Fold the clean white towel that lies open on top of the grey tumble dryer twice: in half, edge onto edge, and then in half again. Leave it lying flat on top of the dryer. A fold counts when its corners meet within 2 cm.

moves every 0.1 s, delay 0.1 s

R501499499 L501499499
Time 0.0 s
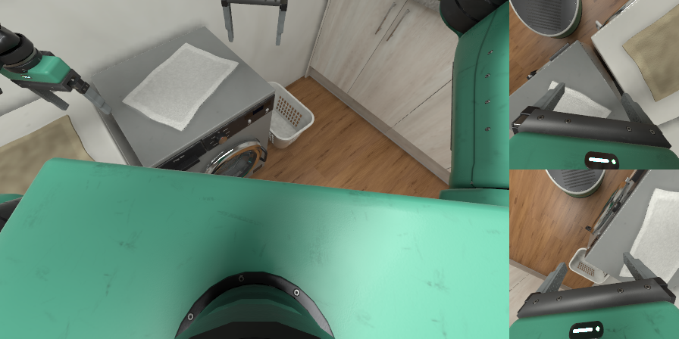C568 R502575370501600500401501512110e584531329 L391593330500600501401500512110e340561254 E507568

E509490
E529465
E555434
E573411
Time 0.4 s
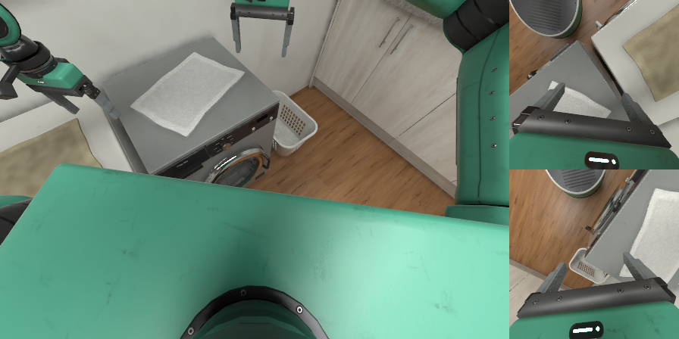C564 R509576369501600500402501518110e589532323 L396594335500600501401500517110e342562263 E510564

E575409
E558430
hold
hold
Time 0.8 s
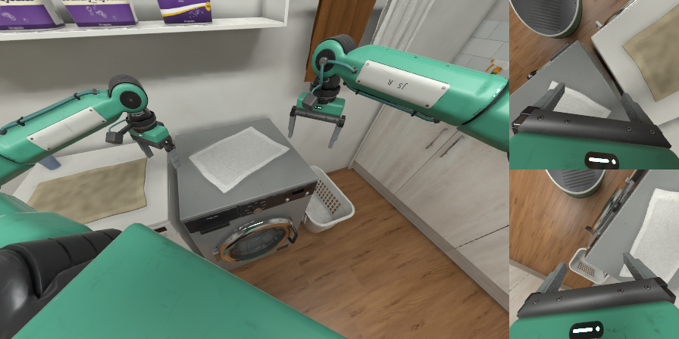C544 R546582358501600500410501544110e610538291 L428599357500600501410500544110e356567302 E526544

hold
hold
hold
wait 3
Le502504502
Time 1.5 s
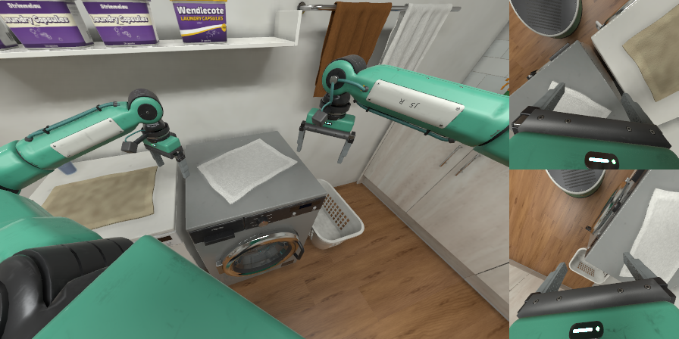C542 R550582356500600499412501547110e612538288 L432600359500600501412500547110e358568306 E528542

hold
Le501506502
hold
Le501507502
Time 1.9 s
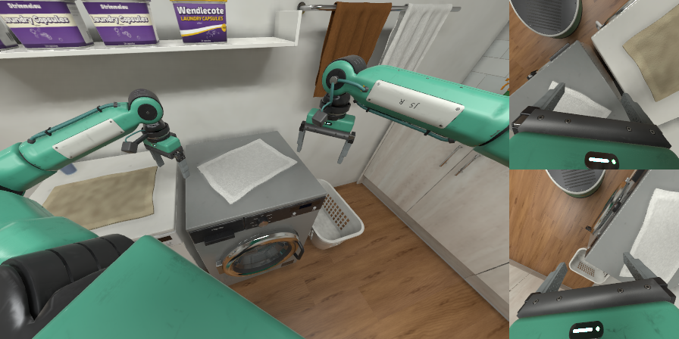C542 R550582356500600499412501547110e612538288 L432600359500600501412500547110e358570307 E528542

Le502508503
hold
L501499498e502507503
Le502510503
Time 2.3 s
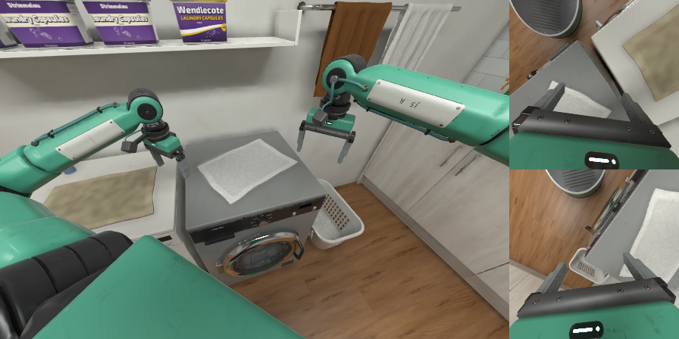C542 R550582356500600500412501547110e612538288 L432600359500600501412500547110e359573308 E528542

Le505512505
Le504511504
L501499499e504512504
Le504514504
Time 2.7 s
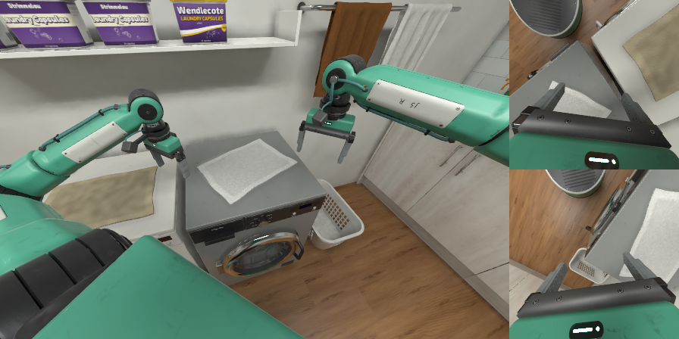C542 R550582356501600500412501547110e612538288 L432600358500600501412500547110e360578309 E528542

R501499498500500500460 Le506516505
R510504500501503500460 L503500500503496496500e508528501
R521510503501507501460 L507500502506490491500
R527513504501509501460 L514502505507487489500
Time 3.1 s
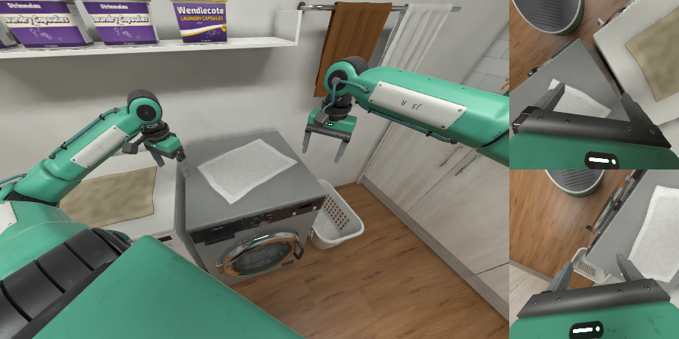C542 R553584356501600500413500550074e613538287 L433600359504600504410502543110e363587310 E528542

R527513504501509501464 L520504508508487489500
R526513504501509500500 L526506512508487489500
R524513504501509501500 L532508515508486489500
R522511504501509501500 L537509518507486490500e506497512
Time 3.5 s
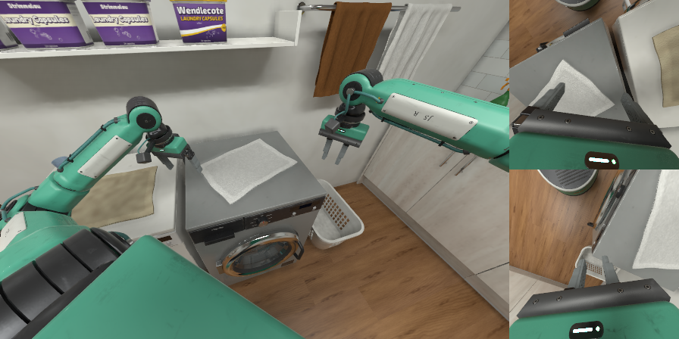C542 R563589359500600501420499561031e618542284 L441602364518597516404513526110e365596309 E528542

R522511503501509501500 L541510519505487492500e505485519
R518509502501508500500 L537509517502489496500e506475525
R513507501501506500500 L529507514499491499500e511482527
R509505501501504500500 L524506512497493500500e525509529
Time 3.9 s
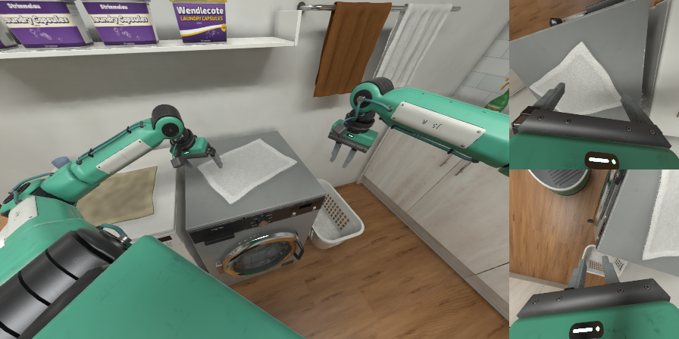C542 R571594360499600502428497570031e622545281 L457607371522594525403520510110e367590316 E528542

R509505501500504500500 L525507512497493501500e535528530
R511506501500506501500 L534510516496491502500e544528536
R514508501501508501500 L543512520496489502500e549517540
R515509501501508501500 L548513522496488502500e555517539
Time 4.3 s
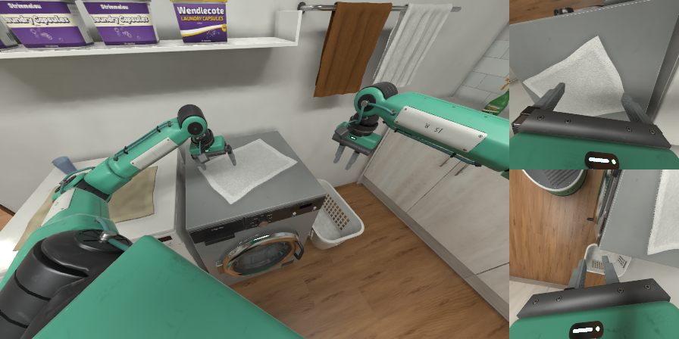C542 R575597361498600503434497575031e624547280 L469611378518596522402519496110e380597328 E528542

R514509501501508500500 L548513522495488502500e559520534
R512507501501508500500 L547514522495488502500
R511507501501508501500 L546515522495487503500
R510508501501509501500 L545517521495486503500
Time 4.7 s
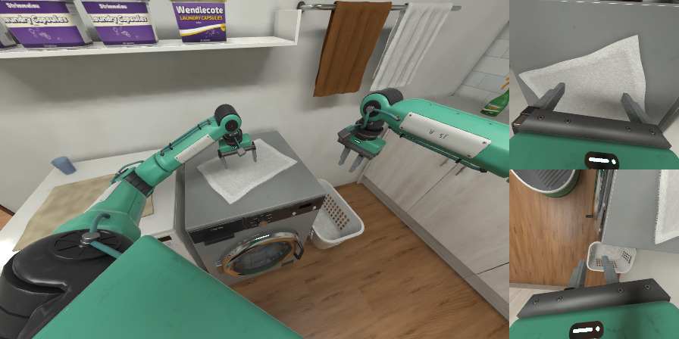C542 R580600362498600504443495582031e626549278 L488617388511598517404515478110e403604343 E528542

R510508501501509501500 L546518521495486502500
R509508500501509501500 L544519521495486502500
R508508500501510500500 L541519520494485502500
R507508500501510500500 L536519517494485503500e546497509
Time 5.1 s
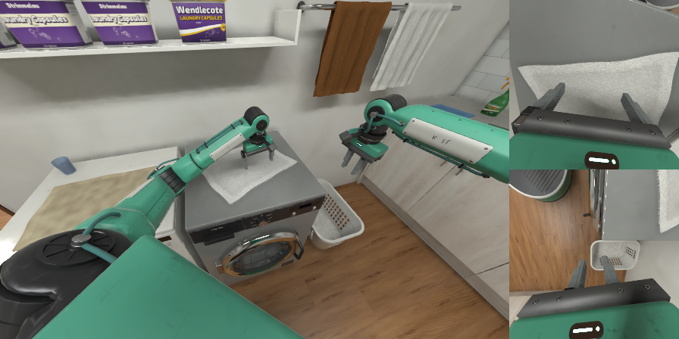C542 R584604363497600506454494589031e628551277 L506625397505599510410509458110e426607350 E528542

R505507500502510501500 L530519514494485502500e535490509
R503506499502510501500 L521519511495486502500e524487508
R502505498501510501500 L513518507496488502500e516489506
R500503499 L506511503497492501500e509494503
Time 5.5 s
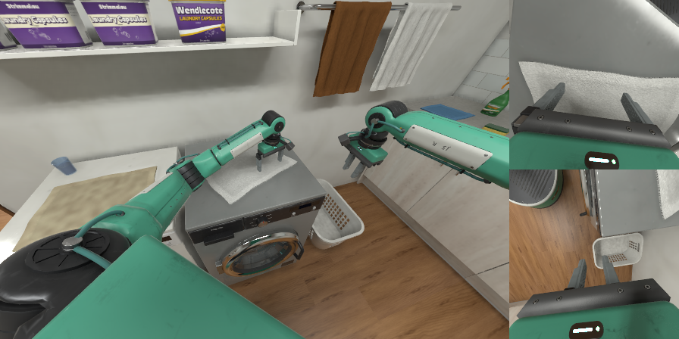C542 R586608364498600508468492594031e629552276 L518633403500600502420501440110e441605354 E528542

R500501499500503500500
L499499499
hold
hold
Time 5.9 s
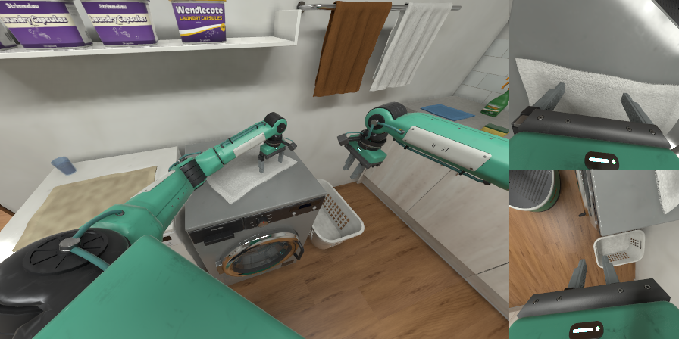C542 R586608364498600508472492596031e629553276 L519635404499600500423499436110e443603355 E528542

hold
R500499498
L499498498
R500498498
R500498498
L500499499
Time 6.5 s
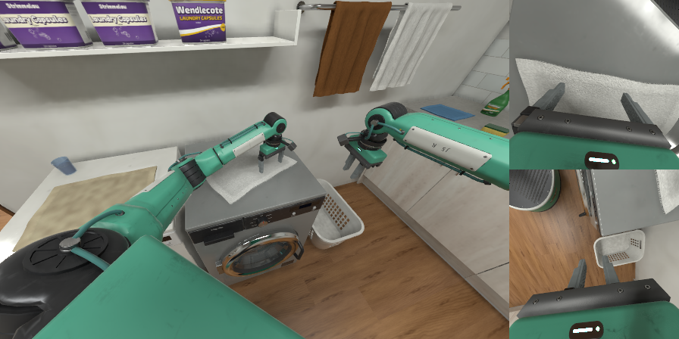C542 R586608363498600508472492596031e629553276 L518634404500600500423499436110e443603355 E528542

hold
L500504499
L500512499
L500518498
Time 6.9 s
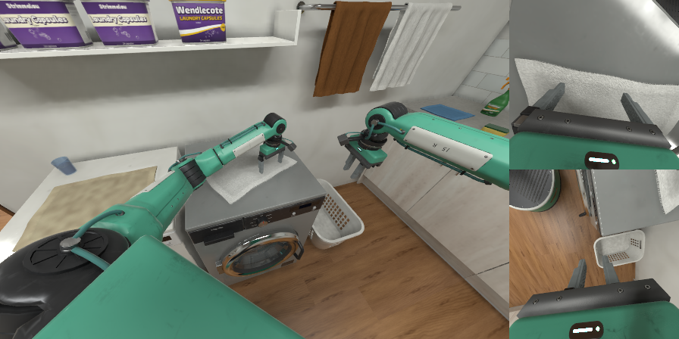C542 R586608363498600508472492596031e629553276 L518636404499600500423499436110e443603355 E528542

L500519498
L500516499
L500512499
L500507499
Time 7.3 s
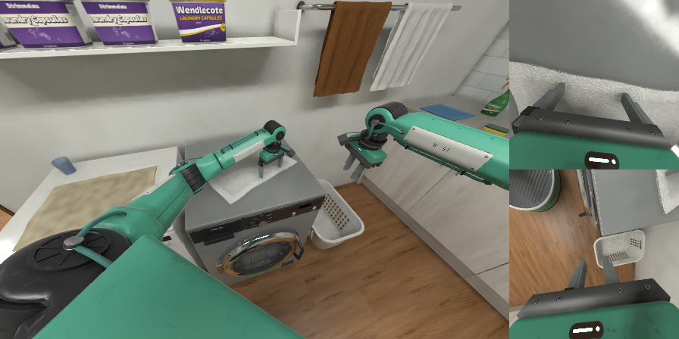C542 R586608363498600508472492596031e629553276 L518643404499600500423499436110e443606353 E528542

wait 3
L500501499
L500502499500500500500
hold
hold
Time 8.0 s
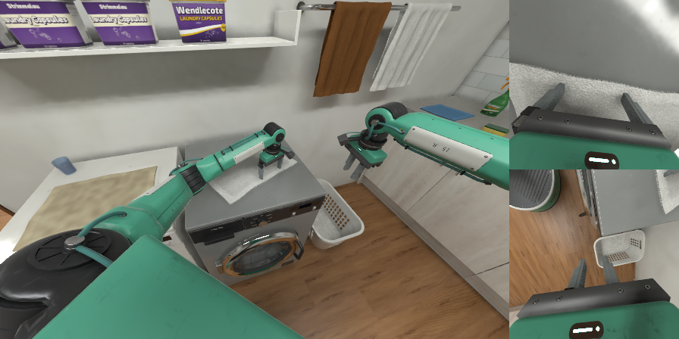C542 R586608363498600508472491596031e629553276 L519645404500600500423500436110e443607353 E528542

L499501490500503500500
L498501480500507500500
L497501472500509501500
L497501468499510501500
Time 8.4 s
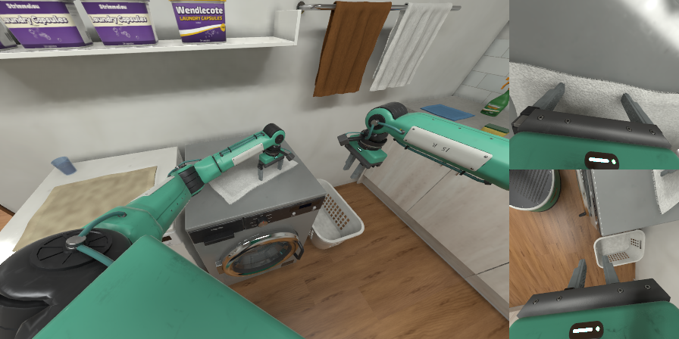C542 R586608363498600508472492596031e629553276 L518645401500600501421501439110e440608352 E528542

L497501467499511500500
L497501467499512500500e487502497
L497500467499511500500e485494501
L497500467499511501500e486492502
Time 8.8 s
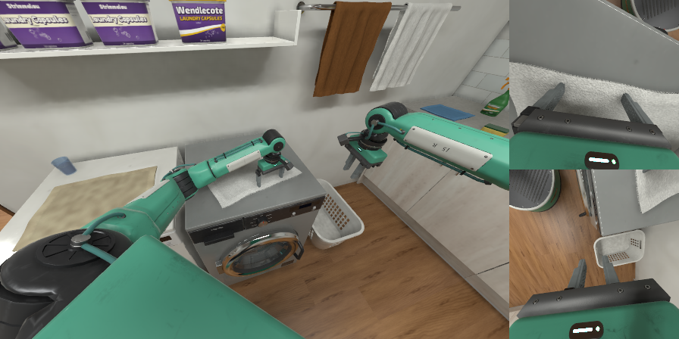C542 R586608363498600508472492596031e629553276 L517645389500600501412501452110e435611350 E528542

L496501468499511501500e489497500
L497501470499510500500
L498501474499509500500
L498499480499507500500
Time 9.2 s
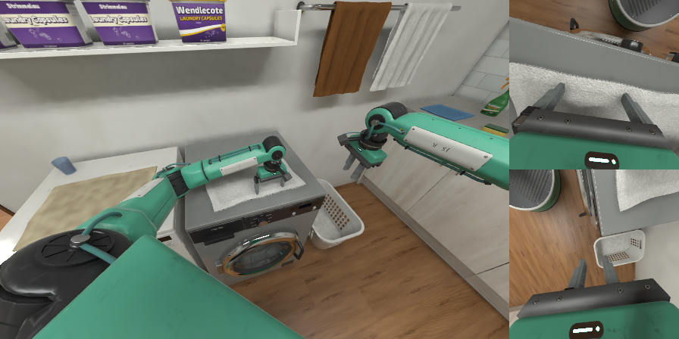C542 R586608363498600508472492596031e629553276 L516645376500600501406500465110e429609350 E528542

L498491488500504501500e498491504
L499483494e499482509
L500484498e500485508
hold
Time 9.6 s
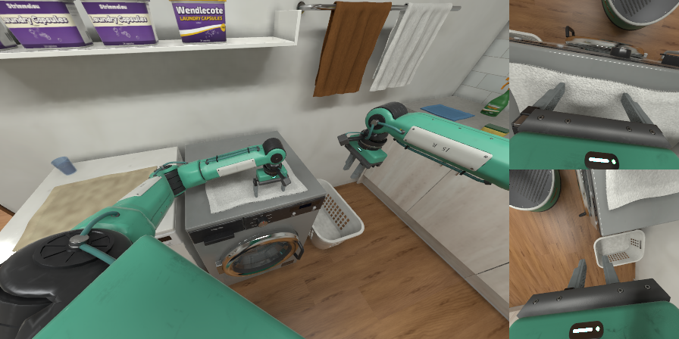C542 R586608363498600508472492596031e629553276 L516642371500600501404500472110e427606351 E528542

hold
hold
R487507504 L496486497500500500460e496486505
R475514509 L491473495500501500460e491474509
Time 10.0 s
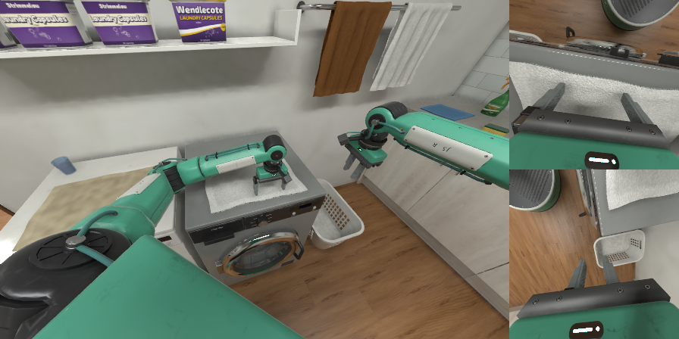C542 R586608364498600508472491596031e629553276 L516640371499600500404500472110e427604352 E528542

R471516510 L486471495500508500460e486468509
R476512509 L483479493500516501460e485473506
R481510507 L481483491500520501464
R483511505 L479485489500520501500
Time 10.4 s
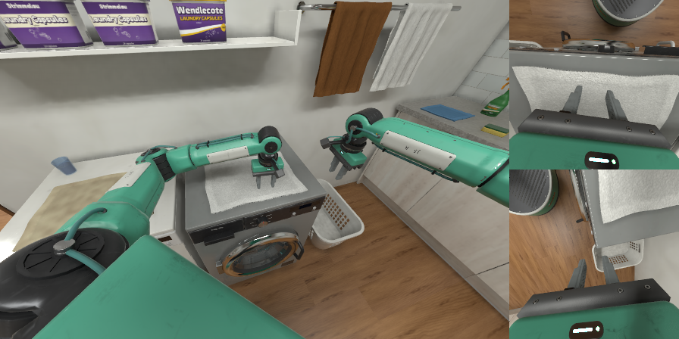C542 R575615368498600508472492596031e623555282 L510630369499600501401499486036e421593355 E528542

R484511505 L476488489500520501500
R484510505 L474490488500520501500
R485509505 L472492488500520501500
R486509505 L471493487501520501500
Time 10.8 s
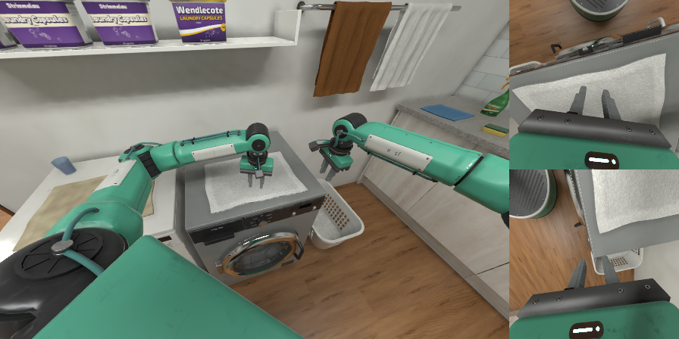C542 R568619371498600508472492596031e618558286 L500625364498600502401498515031e412589353 E528542

R488509504 L470495486501520501500
R489508503 L470496486500520501500
R490508503 L470498486500520502500
R489508503 L469499486500520502500
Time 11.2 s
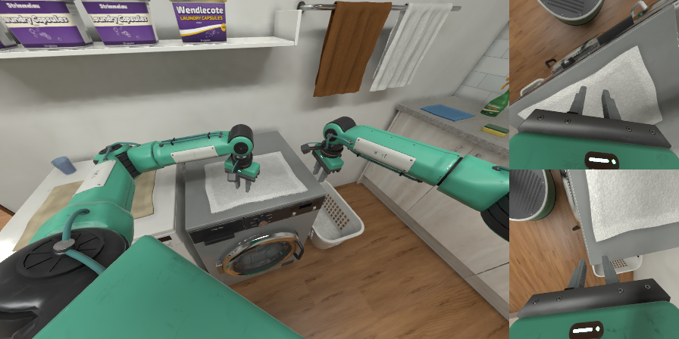C542 R563623373498600508472492596031e614560289 L487624359498600503410496543031e400585348 E528542

R491508503 L470501487500520501500
R492508502 L471503487500520501500
R493508501 L473504487501520501500
R494507501 L475505488501520501500
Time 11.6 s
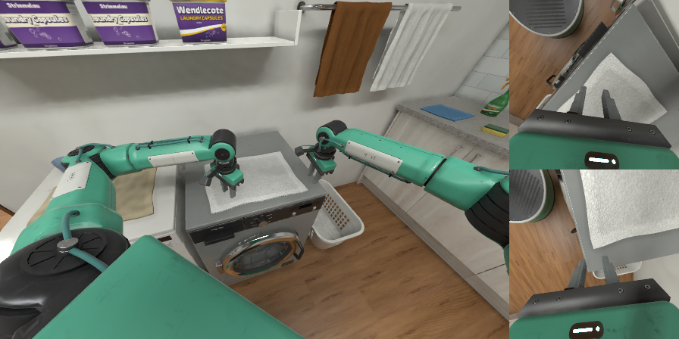C542 R560627375498600508472492596031e611562291 L475625354497600505426494567031e387581341 E528542

R495507501 L477506489500520501500
R495507501 L479507490500520502500
R496506501 L482509491500520502500
R497506500501499501500 L485510493501520501500
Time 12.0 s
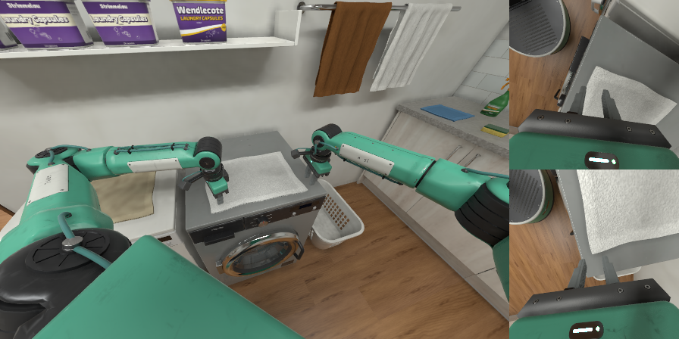C542 R557630376498600508472492596031e608564293 L466628350496600507448492585031e377577333 E528542

R499506499 L489511495501518501500
R499506499500500500500 L493511496500515501500
L497507497500509500500
R500501499 L499503498
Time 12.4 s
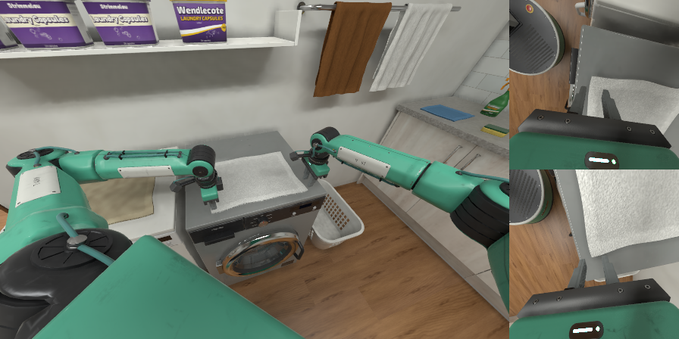C542 R556633376498600508472491595031e608566293 L462633348497600508471492595031e372574328 E528542

hold
hold
hold
hold
hold
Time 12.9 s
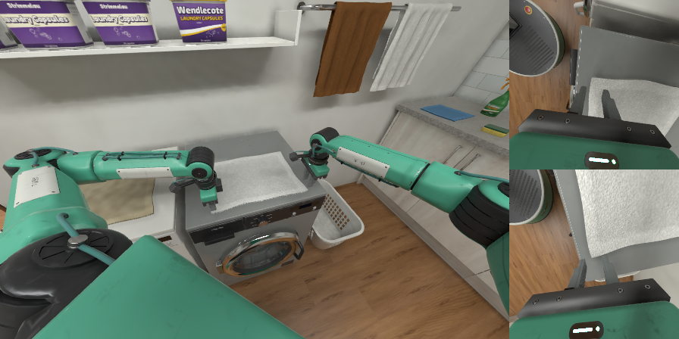C542 R557633376498600508472491595031e607566293 L461633348497600508471491595031e372574327 E528542

L501498499
hold
L501499499
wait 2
R500510499 L500509499
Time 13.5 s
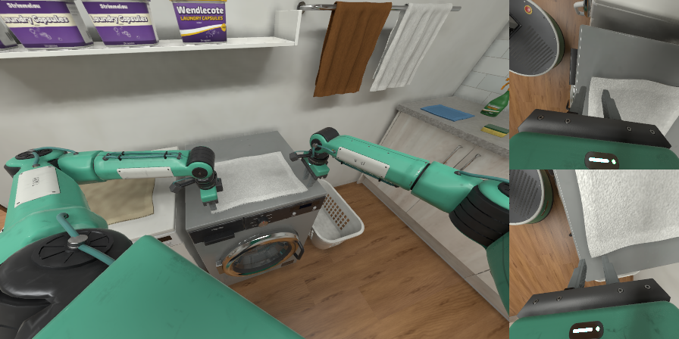C542 R557633376498600508472491595031e607566293 L462633348498600508471491595031e372574328 E528542

R499521500 L499519499
R499527500 L499524499500501501500
R500523500 L499522499
R500518499 L500517499
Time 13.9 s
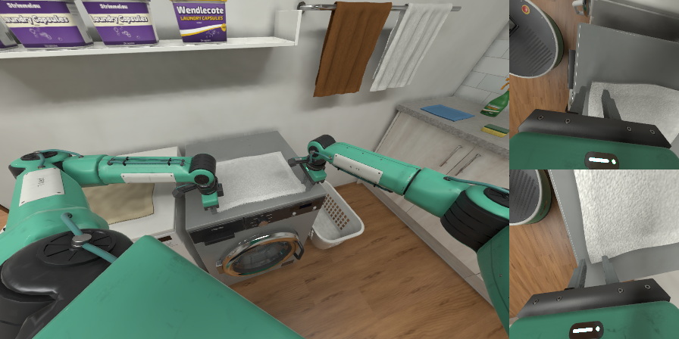C542 R556642376498600508472492596031e606570294 L461641348497600508472491596031e372576328 E528542

R500512498 L500512499
R500506498 L501506498
hold
hold
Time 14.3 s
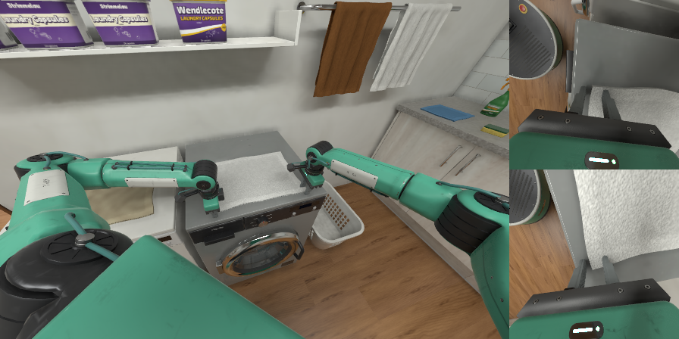C542 R556646376498600508472491595031e605573294 L461646349497600508472491596031e373578328 E528542

hold
L500502499
L500503499
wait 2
R500500499500500500469 L500503499500500500469
hold
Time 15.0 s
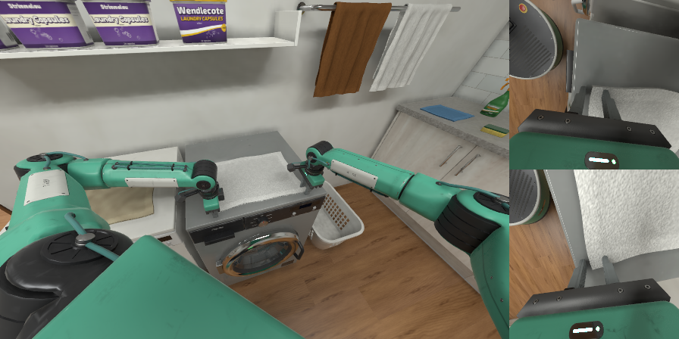C542 R556646377498600508472491595031e605574294 L461646349497600508472491596031e373578328 E528542

hold
hold
hold
hold
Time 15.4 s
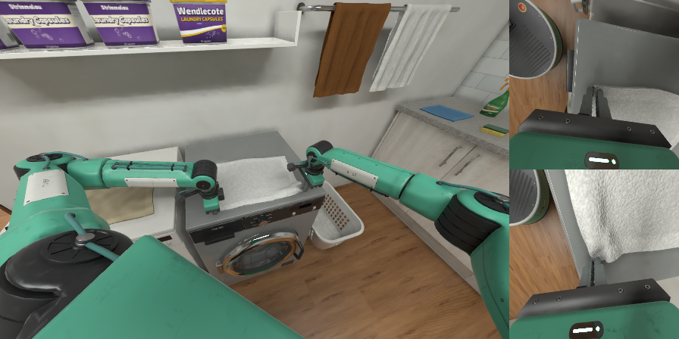C542 R556646377497600509472491595003e605573295 L461645349497600509472491596008e373578328 E528542

R502492494500500500500 L501495494497500499500
R504482487501500499500 L503485487493500498500
R507473477503500499500 L506477476488500497500
R510470468504500499500 L509471467485500496500
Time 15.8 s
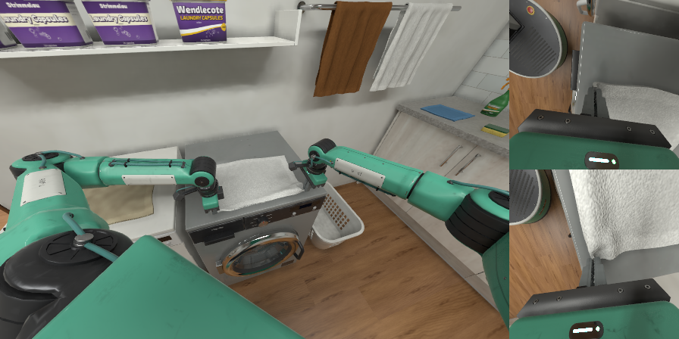C542 R557642373498600510471490595003e608571292 L462641345499600503472497596003e372577327 E528542

R513467462504501499500 L512467462483500496500
R513467461504501498500 L512466462481500495500
R510464468504500498500e525475479 L510465469481500495500e501498502
R506463480505500498500e516475485 L505463480481500495500e500493501
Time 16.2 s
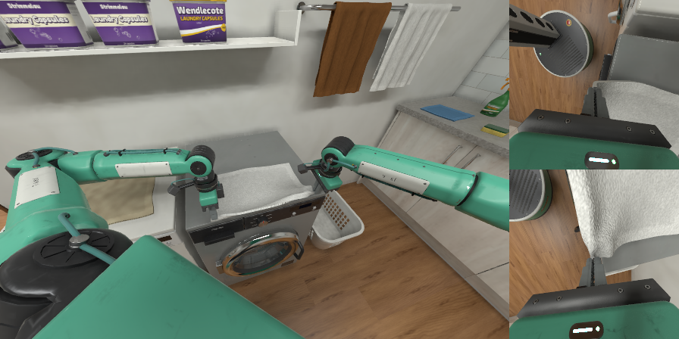C542 R561629359500599516472485595003e622562284 L467629331506597479473522594003e372575328 E528542

R499466503507501498500 L499467503485500496500
R493475525508501498500 L492474526491500497500
R488490541508501498500 L489490541494500498500
R486503546507501498500 L487503546496500499500
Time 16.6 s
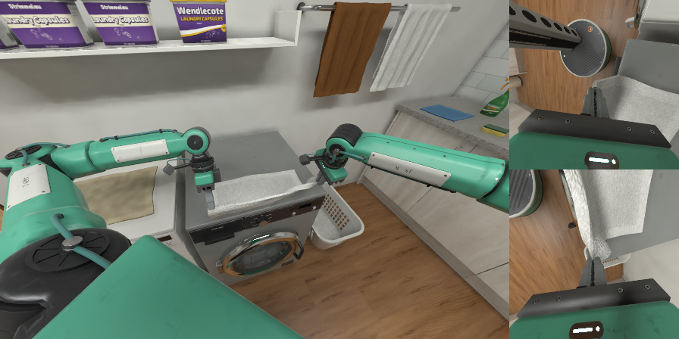C542 R560617363503597525472477593003e624554282 L465616335511592462475540588003e371572328 E528542

R486514546507501498500 L487514546497500500500
R487518545506501499500 L487518544498500500500
R488523542506501499500 L488522542498500500500
R489525540505500499500 L488524539498500500500
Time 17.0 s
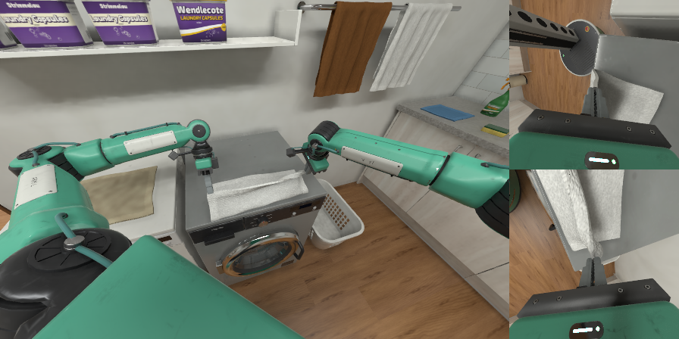C542 R555623382506594533473470592003e611558291 L460622354512589457475545586003e373574329 E528542

R490525536504500499500 L490525535
R491523531503500500500 L492523530500500500500
R493520523 L493519523
R495515516 L495514516
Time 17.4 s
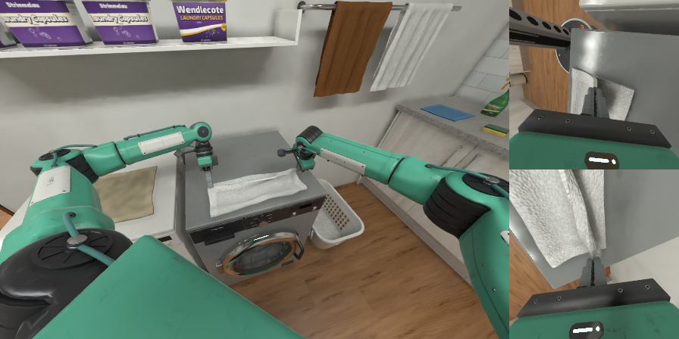C542 R550633397507593536473467590003e598566298 L456632369513588455475547585003e378579333 E528542

R498508508 L497507508
hold
R501500498501500500500
R501499498 L501499498
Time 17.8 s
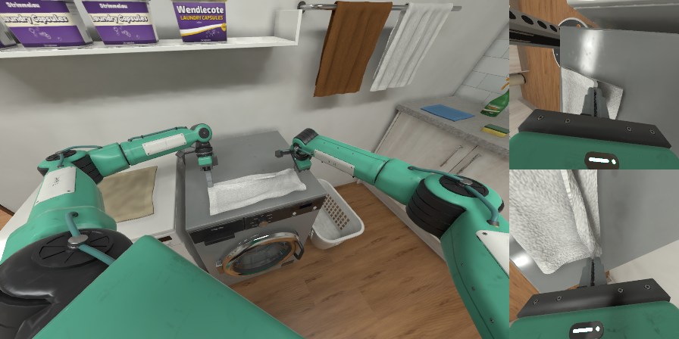C542 R549636400507593537473466590003e592569300 L454635372513588455475547585003e379580334 E528542

hold
hold
hold
hold
R499499506500500500500 L498499509
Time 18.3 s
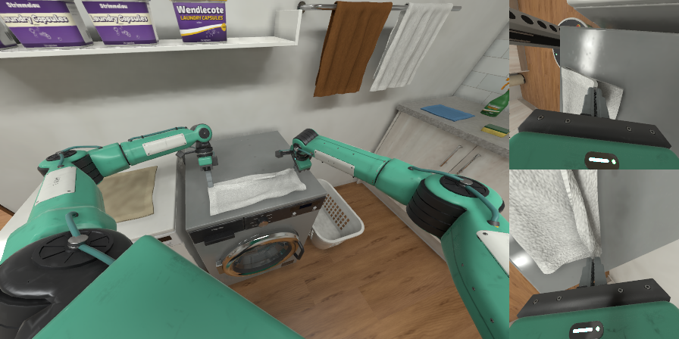C542 R550636400507593537473466590003e592569300 L455635372512588455475547585003e379580334 E528542

R497500515499500499500 L496500519
R496506519498501499500 L495505523499499499500
R497511516498501499500 L496511521
R499512509498500499500 L498513513
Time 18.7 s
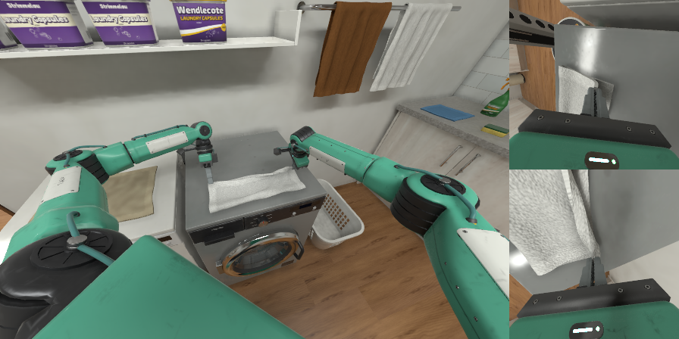C542 R548637406508593535473468591003e583571302 L453636379513588455475547585003e382582336 E528542

R500511503499500499500 L500512505e506502504
R501506499 L500507499e503501502
Le501499501
R501499498500500500500
